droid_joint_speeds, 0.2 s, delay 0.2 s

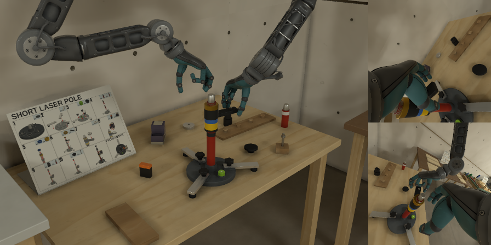R joints -11 40 -63 136 0 -60 10, 161 -4 354, 0 0 -100, 48 88 0, 66, tips 15 6 124, 24 87 125, 7 87 125, -10 41 66. L joints 62 41 -124 105 97 -56 -141, 184 162 241, -6 -30 -95, 98 -19 0, 65, tips 15 -7 125, 24 -86 125, 7 -86 125, -10 -40 66. Torso joints 635. Base. Camera 1100 -794 805, -71 56 -42, 63 77 -2

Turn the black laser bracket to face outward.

[0.00, 0.00, 0.00, 0.00, 0.00, 0.00, 0.00, 0.31, 0.000, 0.000, 0.000, 0.000, 0.000, 0.000, 0.000, 0.000, 0.000, 0.000, 0.000, 0.000, 0.00, 0.00, 0.00, 0.00, 0.00, 0.00, 0.00, 0.43, 0.000, 0.000, 0.000, 0.000, 0.006, 0.000, 0.000, 0.005, 0.000, 0.000, 0.000, 0.000, 0.000, 0.000, 0.000, 0.00]
